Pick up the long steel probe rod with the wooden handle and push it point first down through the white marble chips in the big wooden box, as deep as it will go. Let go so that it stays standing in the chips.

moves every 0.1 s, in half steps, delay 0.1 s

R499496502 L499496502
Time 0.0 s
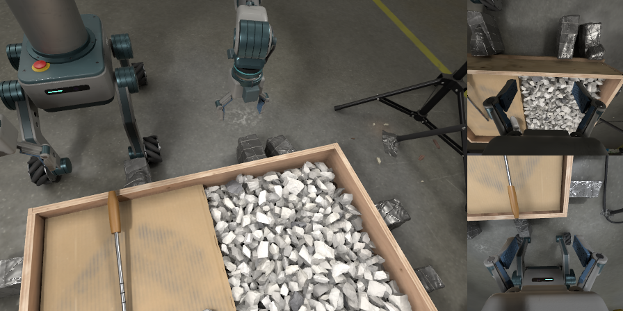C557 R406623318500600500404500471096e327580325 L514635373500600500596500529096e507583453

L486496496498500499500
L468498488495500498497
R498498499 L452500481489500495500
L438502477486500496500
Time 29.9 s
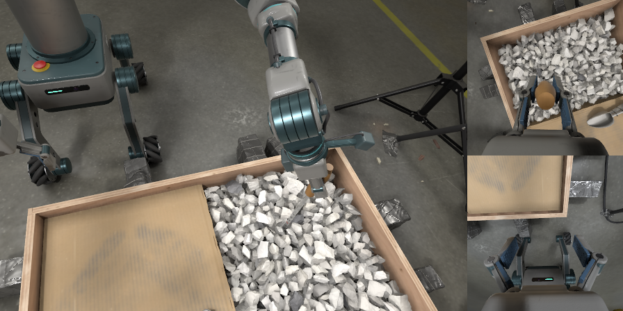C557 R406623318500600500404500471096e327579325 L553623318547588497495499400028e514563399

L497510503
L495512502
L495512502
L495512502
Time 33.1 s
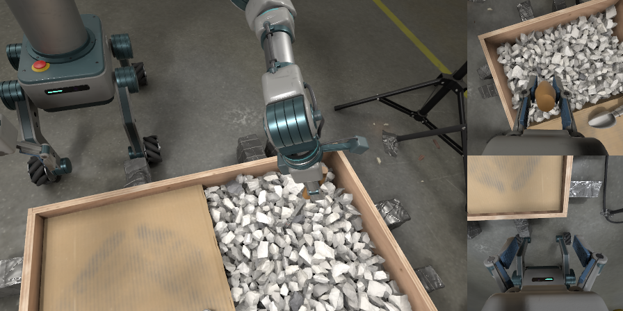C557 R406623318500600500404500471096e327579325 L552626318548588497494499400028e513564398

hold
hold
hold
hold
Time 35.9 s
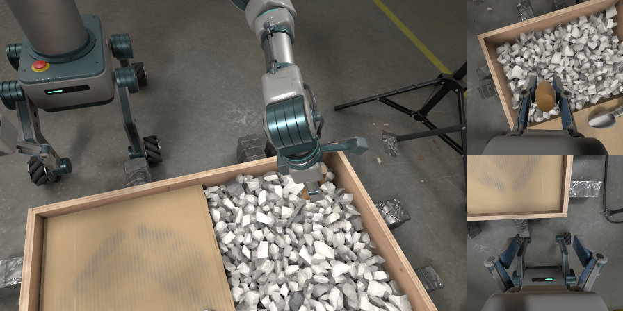C557 R406623318500600500404500471096e327579325 L552627318547588497494499400028e513564398

hold
hold
hold
hold
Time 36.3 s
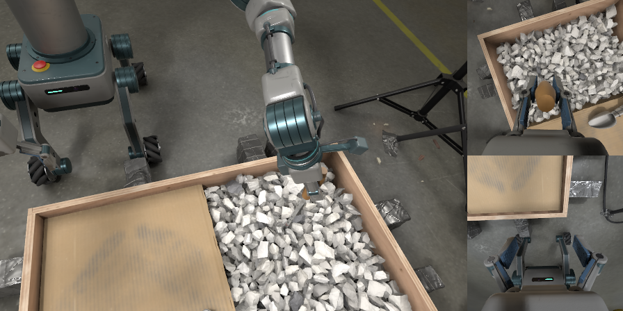C557 R406623318500600500404500471096e327579325 L552627318547588497494499400028e513564398

hold
hold
hold
hold
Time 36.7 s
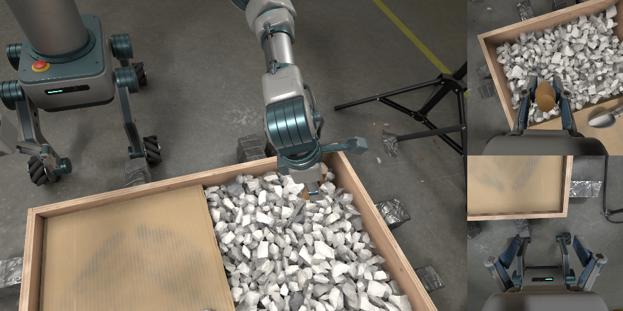C557 R406623318500600500404500471096e327579325 L552627318547588497494499400028e513564398

hold
hold
hold
L498506504502488501500
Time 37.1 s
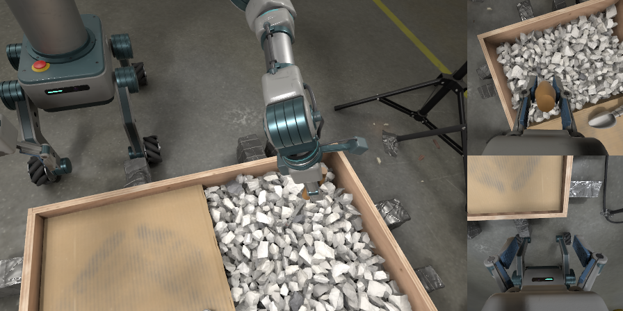C557 R406623318500600500404500471096e327579325 L552627318547588497494499400028e513564398

L498506505502474501500
L496506505502468501500
L496508505502474501500
L497508503502496501500
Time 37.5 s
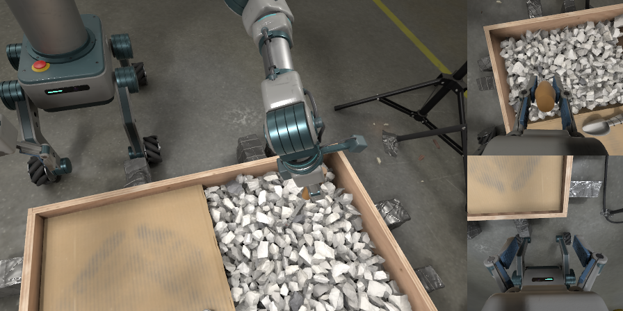C557 R406623318500600500404500471096e327579325 L552627318547588504511499401028e511565394

L499508502502520501500
L499508502502530501500
L499510502502532501500
L499512502502532501500
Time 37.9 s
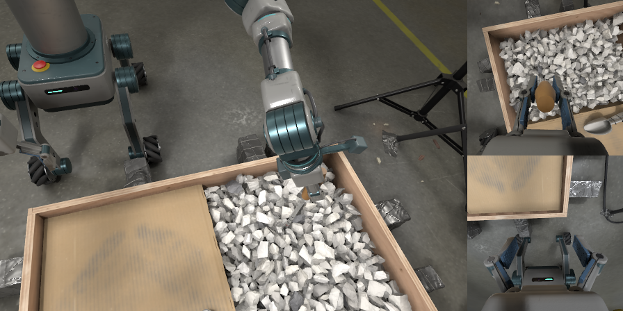C557 R406623318500600500404500471096e327579325 L551627318547588499499499400028e512565397

L498512504502530501500
L498510504500530500500
L497512501502528501500
L499512502502504501500
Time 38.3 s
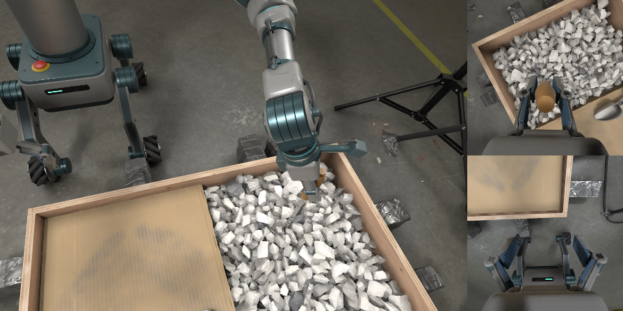C557 R406623318500600500404500471096e327579325 L551627318546588489478499402028e515564402

L498510504502480501500
L498508505502468501500
L498508505500470500500
L498506504500482500500
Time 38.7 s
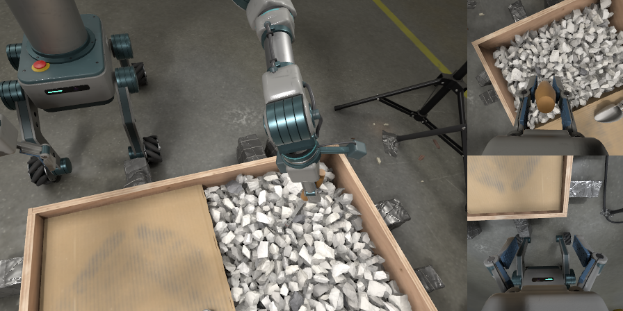C557 R406623318500600500404500471096e327580325 L551628318547588493487499401028e513565400

hold
hold
hold
hold
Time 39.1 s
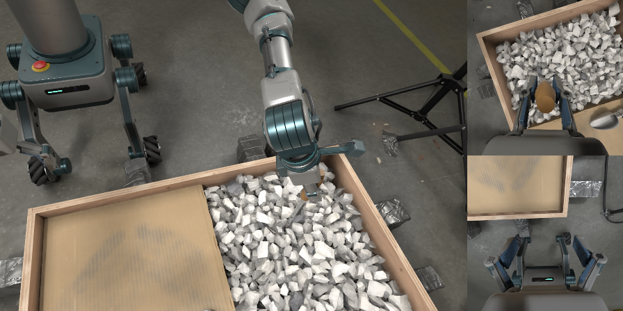C557 R406623318500600500404500471096e327580325 L552629318547588497494500400028e512566398

hold
hold
hold
L497502501500500500500
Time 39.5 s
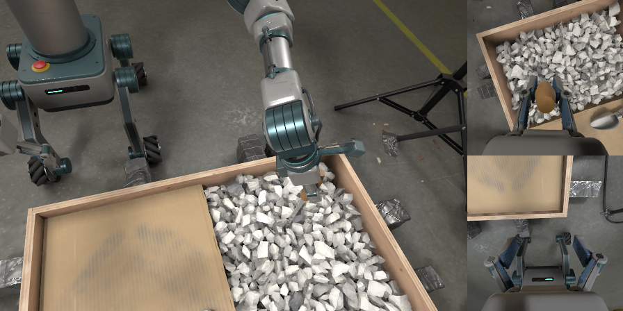C557 R406623318500600500404500471096e327579325 L552629318547588497494500400028e512566398

hold
hold
L498502504500492500500
L498504504500480500500
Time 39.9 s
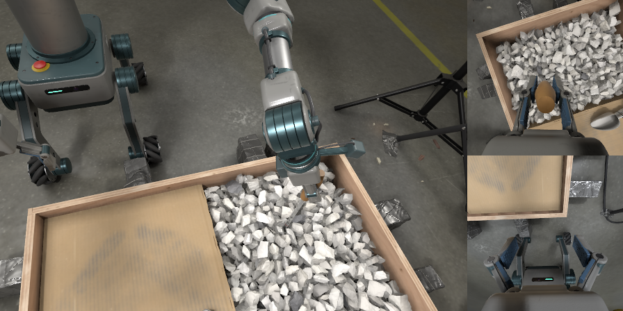C557 R406623318500600500404500471096e327579325 L552629318547588497494500400028e512566398

L499504502500474500500
L497506503500476500500e480502465
L498506504500492500500
L499508502500512500500
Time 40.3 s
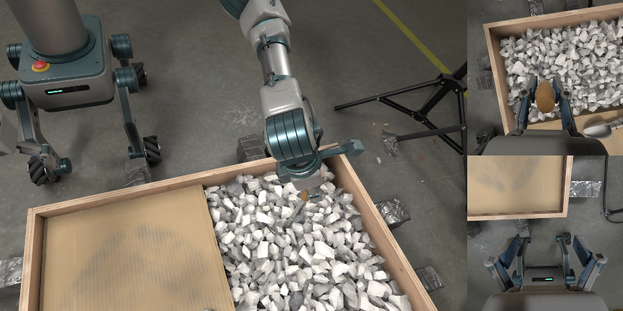C557 R406623318500600500404500471096e327579325 L552630318547588505511500401028e510566393

L499510502500524500500
L499510502500526500500
L499510502500526500500
L499512502500526500500
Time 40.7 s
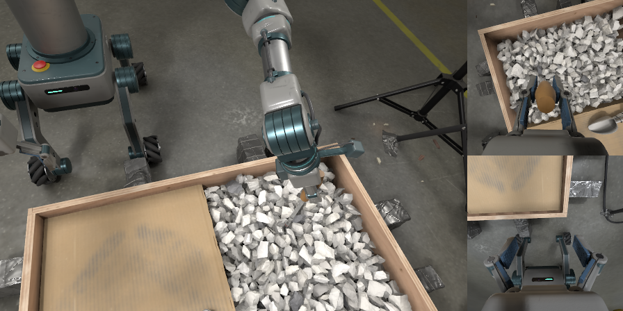C557 R406623318500600500404500471096e327579325 L552630318547588498497500400028e512565397

L500512500500526500500
L502514501502526501500
L501516503502512501500
L500516504500490500500
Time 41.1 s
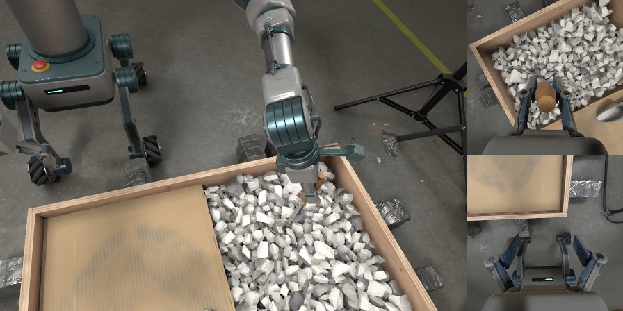C557 R406623318500600500404500471096e327579325 L552630317546588489476500403028e514565401

L498518504500476500500
L498520504502474501500
L498520504502482501500
hold
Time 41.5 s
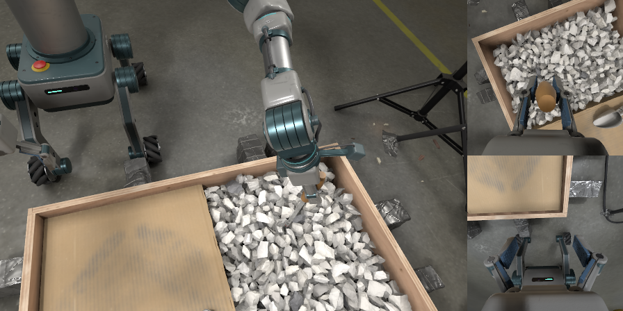C557 R405623318500600500404500471096e327579325 L552630318548588496493499400028e512566397

hold
hold
hold
hold
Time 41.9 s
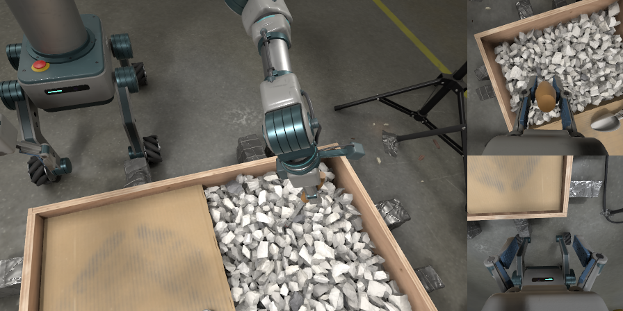C557 R405623318500600500404500471096e327579325 L552631318548588497494499400028e512566397

hold
hold
hold
hold
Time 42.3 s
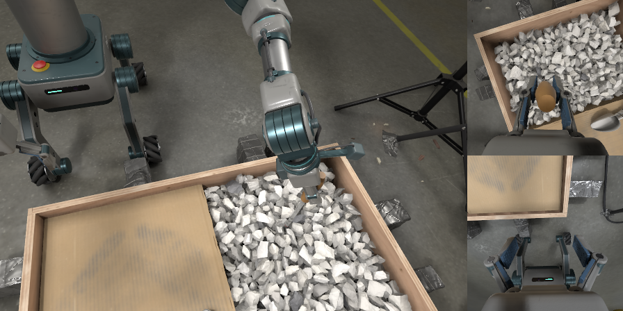C557 R405623318500600500404500471096e327579325 L552631318548588496494499400028e512566397

hold
hold
hold
hold
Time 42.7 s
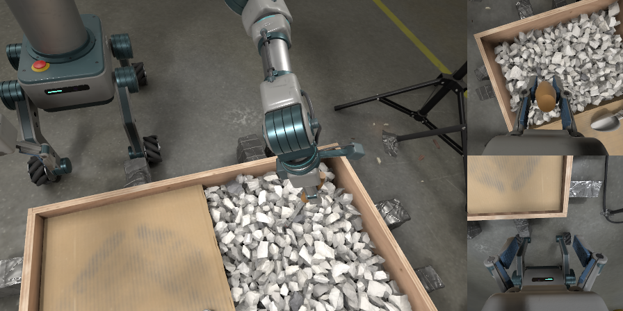C557 R405623318500600500404500471096e327579325 L552631318548588496494499400028e512566397

hold
hold
hold
hold
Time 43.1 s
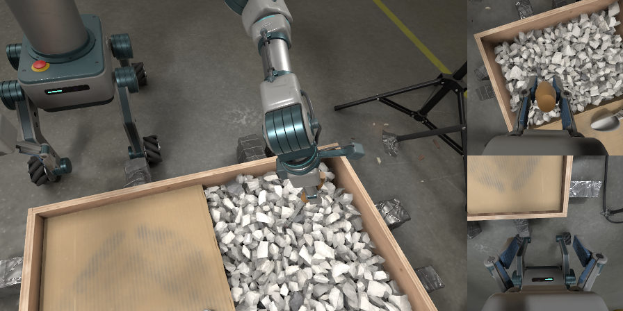C557 R405623318500600500404500471096e327579325 L552631318548588496494499400028e512566397

hold
hold
hold
hold
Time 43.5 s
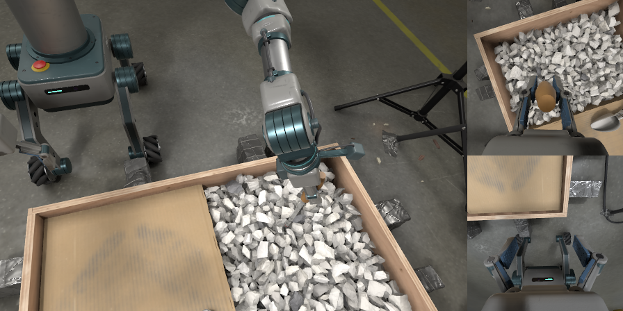C557 R405623318500600500404500471096e327579325 L552631318548588496494499400028e512566397

hold
hold
hold
hold
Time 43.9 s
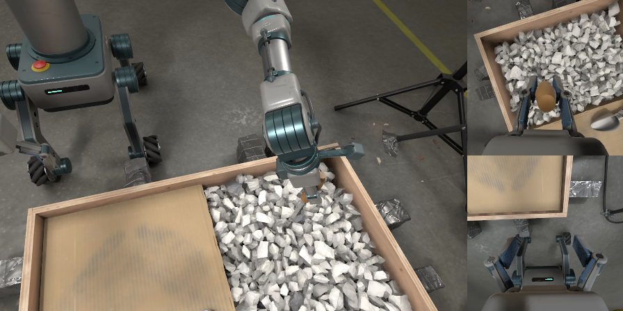C557 R405623318500600500404500471096e327579325 L552631318548588496494499400028e512566397

hold
hold
hold
hold
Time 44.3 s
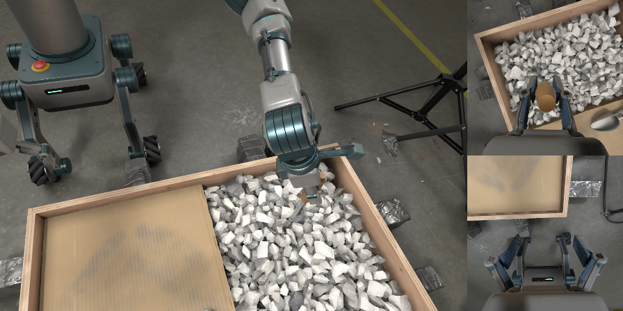C557 R405623318500600500404500471096e327579325 L552631318548588496494499400028e512566397

hold
hold
hold
hold
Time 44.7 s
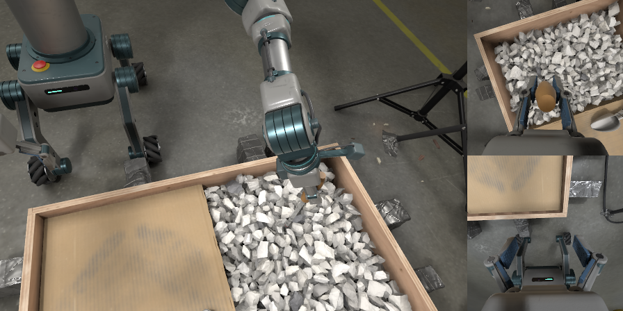C557 R406623318500600500404500471096e327579325 L552631318548588496494499400028e512566397

hold
hold
hold
hold
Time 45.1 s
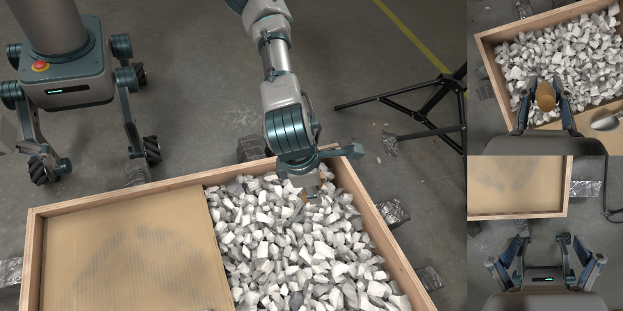C557 R406623318500600500404500471096e327579325 L552631318548588496494499400028e512566397

hold
hold
hold
hold
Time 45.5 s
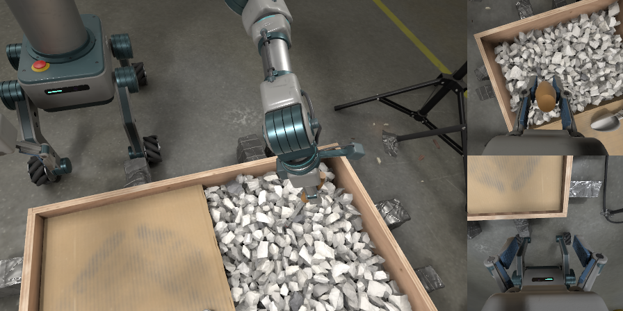C557 R406623318500600500404500471096e327579325 L552631318548588496494499400028e512566397

hold
hold
hold
hold
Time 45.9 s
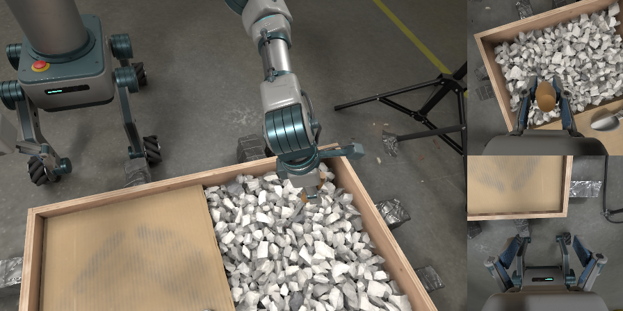C557 R406623318500600500404500471096e327579325 L552631318548588496494499400028e512566397

hold
hold
L496518505502486501500
L497518503504474500500
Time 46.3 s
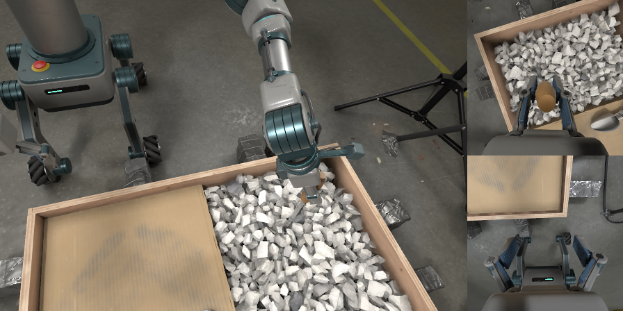C557 R406623318500600500404500471096e327579325 L552631318548588497495499400028e512566397

L497520501504472500500
L501520503504476502500
L505520504503484503500
L505520504502490505500
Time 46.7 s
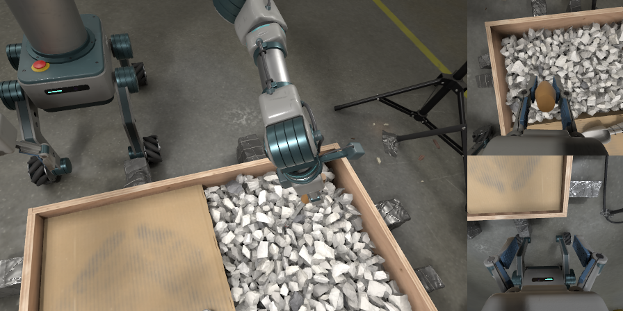C557 R405623318500600500404500471096e327579325 L553631317547588509516501401028e507566388

L505520509500498504500
L504520511498506504500
L502520514497514503500
L500522515497522503500
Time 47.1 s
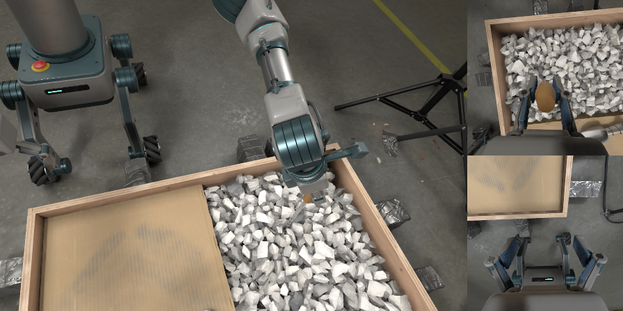C557 R405623318500600500404500471096e327579325 L554631318545589505512499401028e509566391

L498522514497528501500
L494522513496530498500
L489520510499530497500
L486522507502530496500
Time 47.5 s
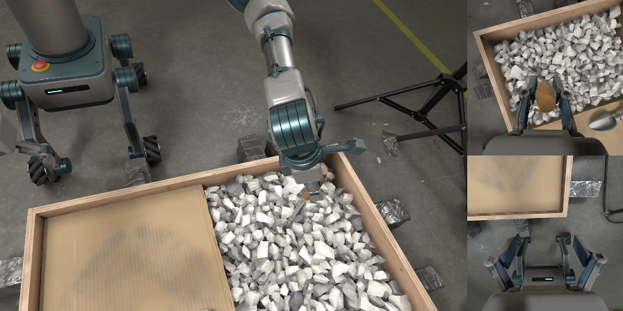C557 R405623318500600500404500471096e327579325 L553631320547588492490496401028e514566402

L488522501504528495500e504502511
L489520500504524495500
L493522497505518498500
L495522496506512501500
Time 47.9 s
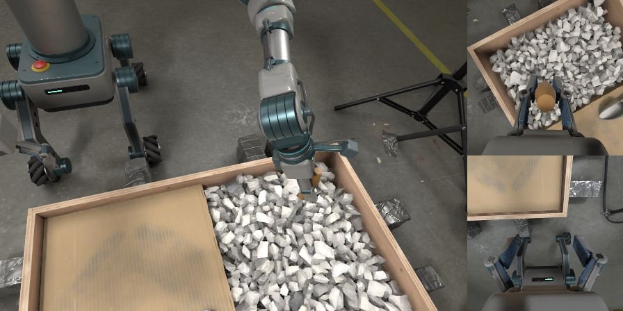C557 R405623318500600500404500471096e327580325 L551631319548586485474498404028e515565405

L500522496508502501500
L501522498507494503500
L502522501505486504500
L505522504503480503500
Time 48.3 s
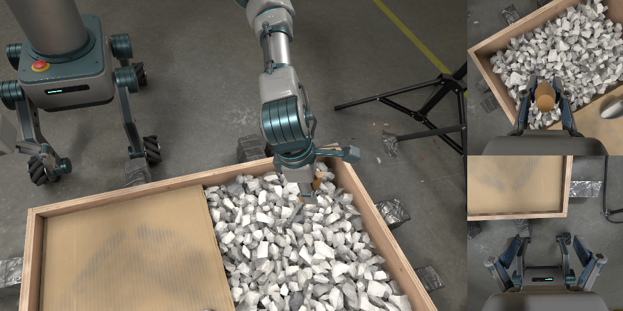C557 R405623318500600500404500471096e327580325 L551631317547587489476500403028e514566401

L505524509501474503500
L501524512501472503500
L500524509501482503500
hold
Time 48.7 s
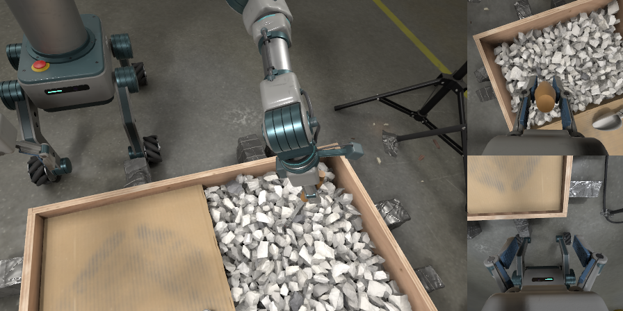C557 R405623318500600500404500471096e327580325 L552631318548588496494499400028e512566398

hold
hold
hold
hold
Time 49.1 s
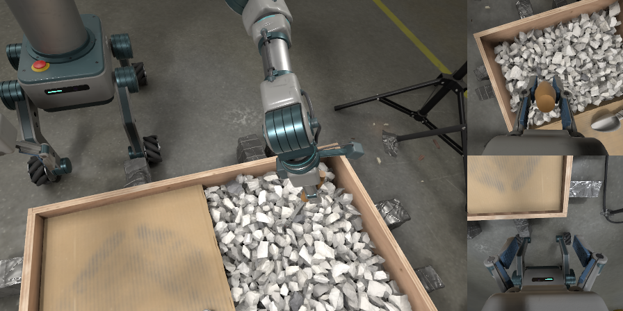C557 R405623318500600500404500471096e327580325 L552631318548588496494499400028e512566397

hold
hold
hold
L499524508501486503500
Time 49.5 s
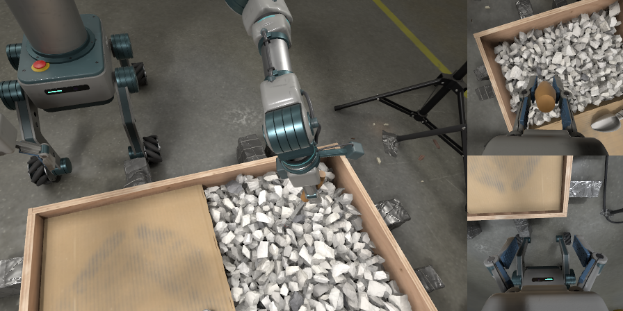C557 R405623318500600500404500471096e327580325 L552631318548588496494499400028e512566397

L500524511501472503500
L500524511501468503500
L496524509500474500500
L492520508501482498500
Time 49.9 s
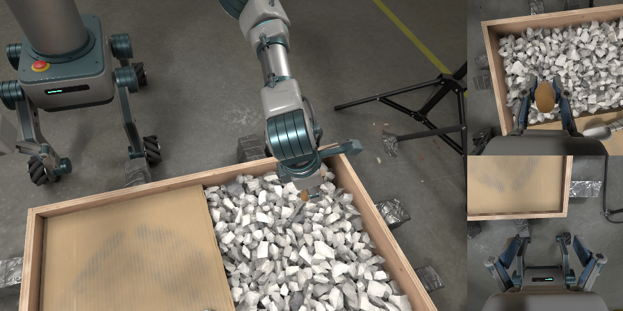C557 R405623318500600500404500471096e327580325 L552632319547588504513498401028e510567394

L491520505501490498500
L493520501503500499500
L494520499505508498500
L495520498507516499500
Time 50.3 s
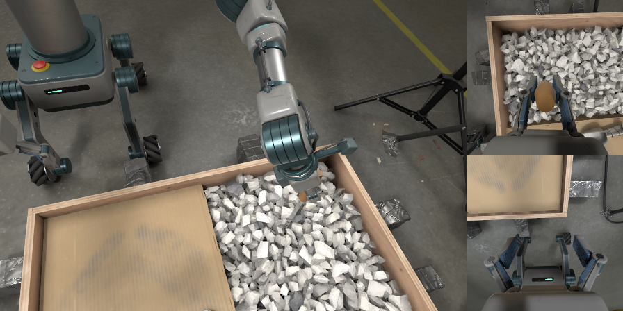C557 R406623318500600500404500471096e327580325 L551632319548587506518497402028e509568393

L495518496506522501500
L499518497507528503500
L502518496507532503500
L503516499507534505500
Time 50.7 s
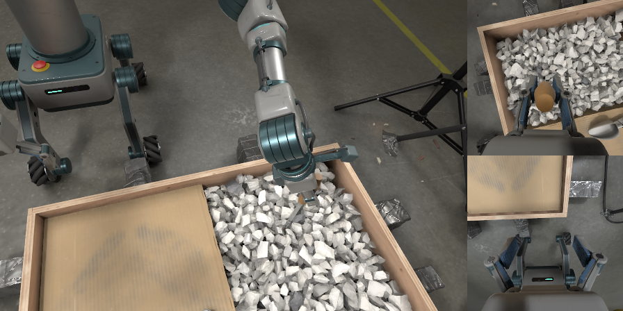C557 R406623318500600500404500471096e327580325 L551633317549587500500500400028e510568394

L505514502504532506500
L505510504502530505500
L503510508502526505500
L500510509501518503500
